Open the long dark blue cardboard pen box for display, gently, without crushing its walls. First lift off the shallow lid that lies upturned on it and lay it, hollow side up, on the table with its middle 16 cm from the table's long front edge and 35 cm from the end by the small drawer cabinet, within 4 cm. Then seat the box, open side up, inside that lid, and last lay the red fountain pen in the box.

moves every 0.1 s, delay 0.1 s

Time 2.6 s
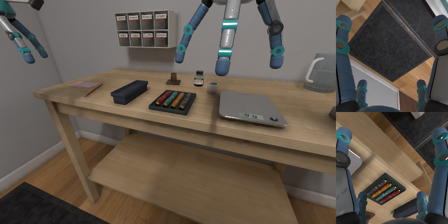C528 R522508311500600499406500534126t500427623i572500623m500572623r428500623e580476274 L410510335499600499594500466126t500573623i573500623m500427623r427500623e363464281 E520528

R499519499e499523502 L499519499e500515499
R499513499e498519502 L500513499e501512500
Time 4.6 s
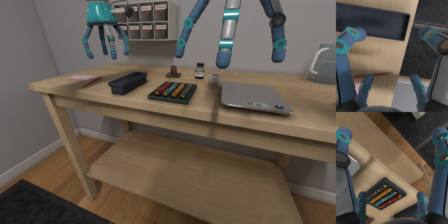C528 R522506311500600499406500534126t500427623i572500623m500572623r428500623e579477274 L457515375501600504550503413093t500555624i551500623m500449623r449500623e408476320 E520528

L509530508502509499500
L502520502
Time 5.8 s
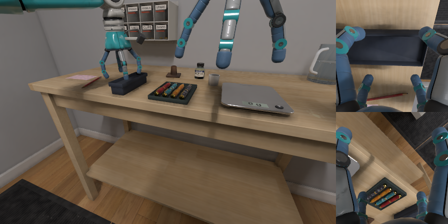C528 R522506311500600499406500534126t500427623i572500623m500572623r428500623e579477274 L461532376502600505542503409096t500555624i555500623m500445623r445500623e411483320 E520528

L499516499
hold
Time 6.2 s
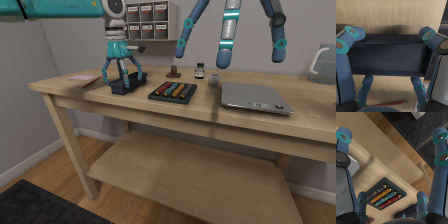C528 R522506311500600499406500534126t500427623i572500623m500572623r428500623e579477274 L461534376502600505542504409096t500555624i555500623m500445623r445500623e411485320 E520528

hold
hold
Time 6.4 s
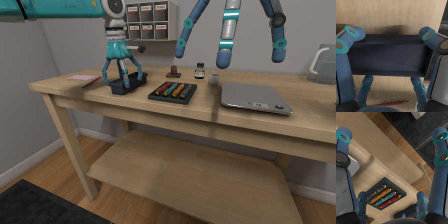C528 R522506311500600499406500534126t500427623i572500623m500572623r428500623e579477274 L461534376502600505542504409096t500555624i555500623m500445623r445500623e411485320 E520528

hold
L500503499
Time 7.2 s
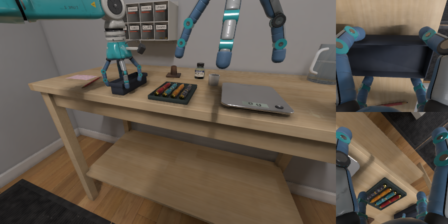C528 R522506311500600499406500534126t500427623i572500623m500572623r428500623e579477274 L461535376502600505542503409095t500554624i554500623m500446623r446500623e410485319 E520528

Li496500500m500504500r504500500
Li496500500m500504500r504500500
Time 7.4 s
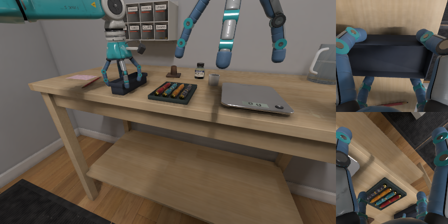C528 R522506311500600499406500534126t500427623i572500623m500572623r428500623e579477274 L461535376502600505542503409088t500550624i551500623m500449623r449500623e411485320 E520528

Li496500500m500504500r504500500
Li496500500m500504500r504500500
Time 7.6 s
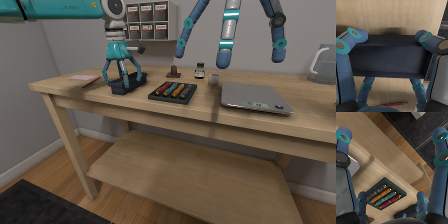C528 R522506311500600499406500534126t500427623i572500623m500572623r428500623e579477274 L461535376502600505542503409085t500549624i550500623m500451623r450500623e411485320 E520528

Lt500498500i495500500m500505500r505500500
Lt500497500i501500500
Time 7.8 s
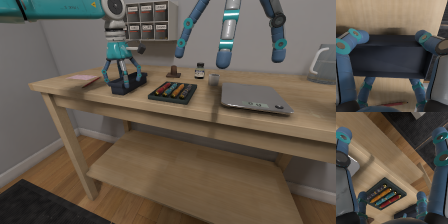C528 R522506311500600499406500534126t500427623i572500623m500572623r428500623e579477274 L461535376502600505542503409083t500549624i548500623m500452623r452500623e411485320 E520528

Lt500501500i501500500m500499500r499500500
Lt500498500i494500500m500505500r505500500
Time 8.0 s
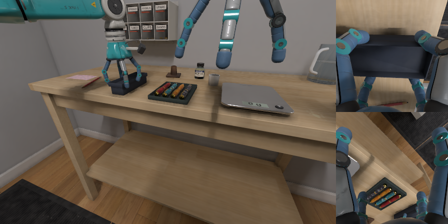C528 R522506311500600499406500534126t500427623i572500623m500572623r428500623e579477274 L461535376502600505542503409083t500549624i549500623m500452623r452500623e411485320 E520528

hold
Lm500506500
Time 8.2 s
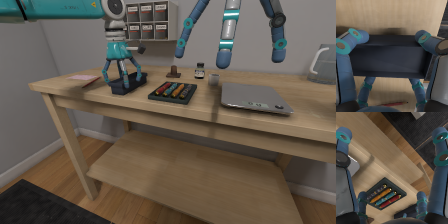C528 R522506311500600499406500534126t500427623i572500623m500572623r428500623e579477274 L461535376502600505542503409083t500549624i548500623m500453623r453500623e411485320 E520528

Lt500497500
L500498499
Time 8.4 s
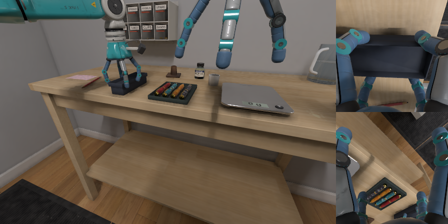C528 R522506311500600499406500534126t500427623i572500623m500572623r428500623e579477274 L461535376502600505542503409082t500549624i548500623m500453624r453500624e411485320 E520528

L499491500
L494486504
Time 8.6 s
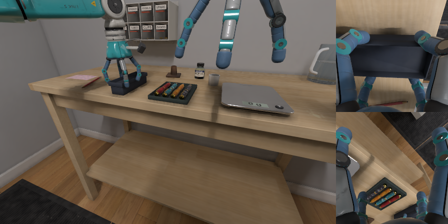C528 R522506311500600499406500534126t500427623i572500623m500572623r428500623e579477274 L461533376502600505542503409082t500548624i548500624m500453624r453500624e411484320 E520528

L483486513
L474490523
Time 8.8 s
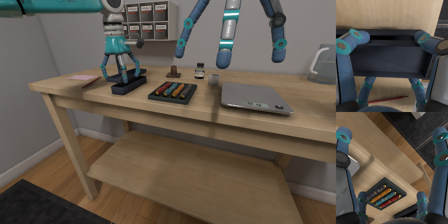C528 R522506311500600499406500534126t500427623i572500623m500572623r428500623e579477274 L457529379502600505542503409082t500548624i548500624m500453624r453500624e410482320 E520528

L467496530
L465504531
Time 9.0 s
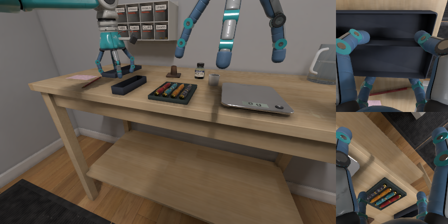C528 R522506311500600499406500534126t500427623i572500623m500572623r428500623e579477274 L450528385502600504542503409082t500548624i548500624m500453624r453500624e412480321 E520528

L467513529
L475520522
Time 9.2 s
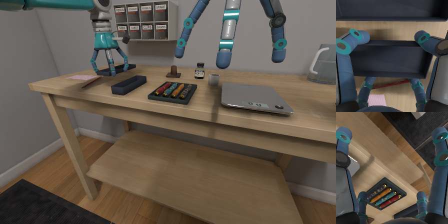C528 R522506311500600499406500534126t500427623i572500623m500572623r428500623e579477274 L442531393502600504542503409082t500548624i548500624m500453624r453500624e416479322 E520528

L487525511
L496522503
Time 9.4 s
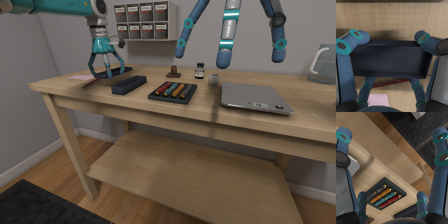C528 R522506311500600499406500534126t500427623i572500623m500572623r428500623e579477274 L440535395502600504541503409082t500548624i548500624m500453624r453500624e420480322 E520528

L498513500
hold
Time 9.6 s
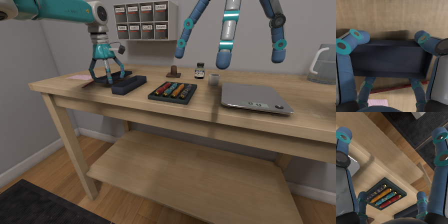C528 R522506311500600499406500534126t500427623i572500623m500572623r428500623e579477274 L440538395502600504542503409082t500548624i548500624m500453624r453500624e421482322 E520528

hold
L500502499
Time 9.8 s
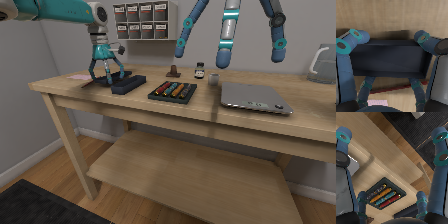C528 R522506311500600499406500534126t500427623i572500623m500572623r428500623e579477274 L440538395502600505542503409082t500548624i548500624m500453624r453500624e421482322 E520528

L500504499
L500510499
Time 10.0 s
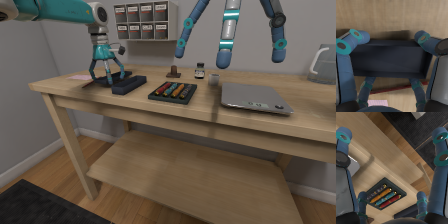C528 R522506311500600499406500534126t500427623i572500623m500572623r428500623e579477274 L440538395502600505542504409082t500548624i548500624m500453624r453500624e421482322 E520528

L501513499
L500512499
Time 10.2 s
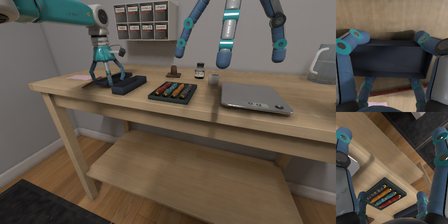C528 R522506311500600499406500534126t500427623i572500623m500572623r428500623e579477274 L440540395502600505542503409082t500548624i548500624m500453624r453500624e422483322 E520528

L500508499
hold
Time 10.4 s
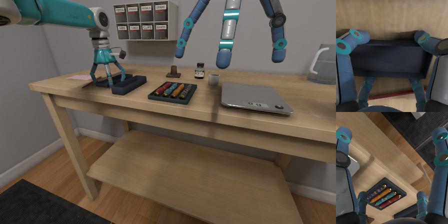C528 R522506311500600499406500534126t500427623i572500623m500572623r428500623e579477274 L440541395501600505542504409082t500548624i548500624m500453624r453500623e422483322 E520528

hold
Lt500498500i495500500m501504500
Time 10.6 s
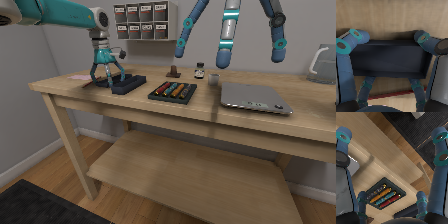C528 R522506311500600499406500534126t500427623i572500623m500572623r428500623e579477274 L440541395501600505541504409082t500548624i548500624m500453624r453500623e422483322 E520528

L499505499t500499500i498500500m500502500r501500500
L499504499t500501500i501500500m500499500r499500500
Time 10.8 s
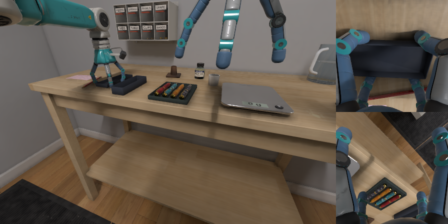C528 R522506311500600499406500534126t500427623i572500623m500572623r428500623e579477274 L440541395501600505541504409082t500548624i548500624m500453624r453500623e422483322 E520528

L500503500t500502500i502500500m500498500r498500500
L499496499t500504500i503500500m500496500r496500500
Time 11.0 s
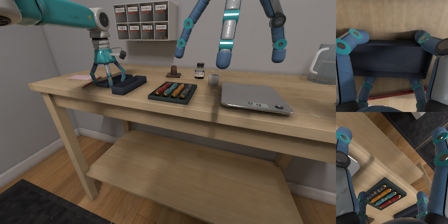C528 R522506311500600499406500534126t500427623i572500623m500572623r428500623e579477274 L440541395501600504541503409085t500550624i550500624m500452624r452500623e422483322 E520528

L499488499i503500500
L501476498
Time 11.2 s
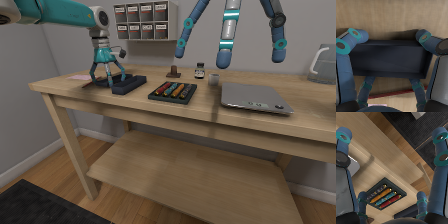C528 R522506311500600499406500534126t500427623i572500623m500572623r428500623e579477274 L440538395502600505542503409089t500552624i551500624m500450624r450500623e421482322 E520528

L506469495t500501500m500498500r497500500
L517474484
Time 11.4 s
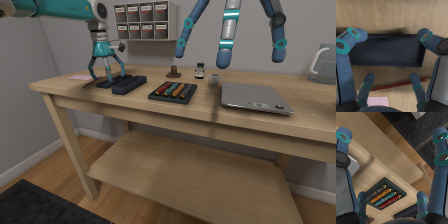C528 R522506311500600499406500534126t500427623i572500623m500572623r428500623e579477274 L442530393502600505542504409091t500553624i552500624m500449624r449500623e419479322 E520528

L528484472
L534494466
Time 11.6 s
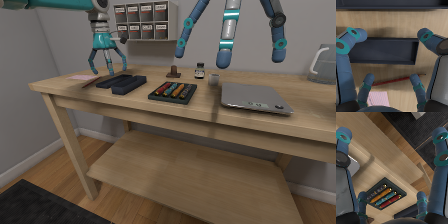C528 R522506311500600499406500534126t500427623i572500623m500572623r428500623e579477274 L447527388502600505542504409091t500553624i552500624m500448624r448500623e413479321 E520528

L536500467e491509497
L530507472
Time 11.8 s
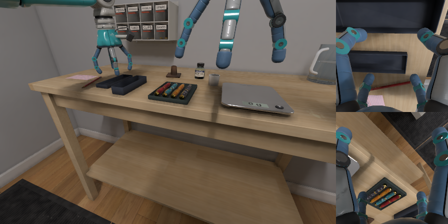C528 R522506311500600499406500534126t500427623i572500623m500572623r428500623e579477274 L455526381501600505542504409091t500553624i552500624m500448624r448500623e411480320 E520528

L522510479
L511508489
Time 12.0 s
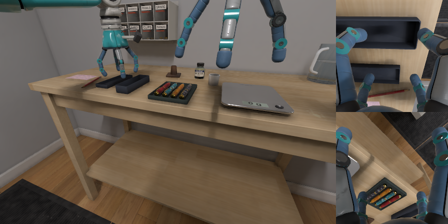C528 R522506311500600499406500534126t500427623i572500623m500572623r428500623e579477274 L460528377502600505542504409091t500553624i552500624m500448624r448500623e410482320 E520528

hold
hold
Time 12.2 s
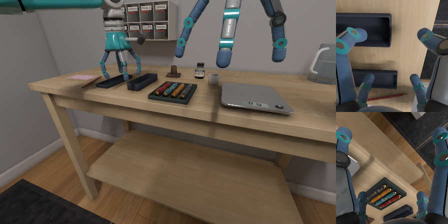C528 R522506311500600499406500534126t500427623i572500623m500572623r428500623e579477274 L461529376502600505542504409091t500553624i552500624m500448624r448500623e411482320 E520528

hold
L506502504
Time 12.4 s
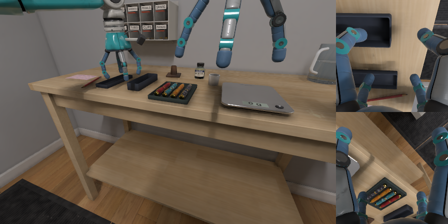C528 R522506311500600499406500534126t500427623i572500623m500572623r428500623e579477274 L461529376502600505542504409091t500553624i552500624m500448624r448500623e411482320 E520528

L513502510
L519502516
